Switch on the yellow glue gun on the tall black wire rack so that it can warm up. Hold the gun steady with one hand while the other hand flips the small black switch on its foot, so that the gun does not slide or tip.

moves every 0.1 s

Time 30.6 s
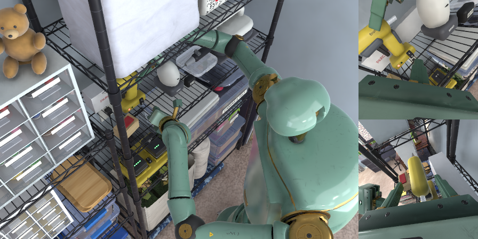C553 R458722462440544433433517572078e558724508 L483743444466542584577564500000e511736328

R507485507483507495500 L512494485
R506485507483507495500 L513494485501500499500
R506485506484507495500 L512495485501499499500
R508485505484507495500 L512494485501499498500
R512485502485508495500 L513494485501500498520
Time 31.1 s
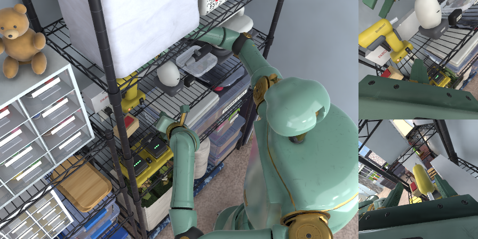C553 R462714466434529431446545571078e565723510 L489740436466541584579562502000e511737321

R518485499486510496500 L512494485
R527487496489512497500 L512494485500499499537
R537490496493514499500 L512494485501499498500
R544494497497514501500 L512494485501499498520
R549500497501513502500 L513495485
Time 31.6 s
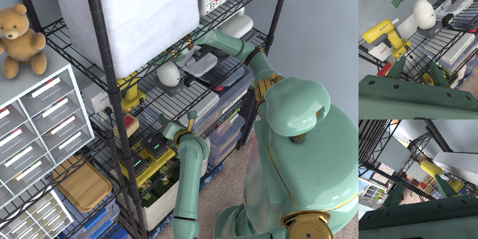C553 R480709464419521445464556575078e580737507 L495737428466541584580559504060e511738313

R545503495503509502500 L512495487500500499520
R535502489503504502500 L509496489501500499500
R521501488 L505497493
R509501493 L502499497
hold
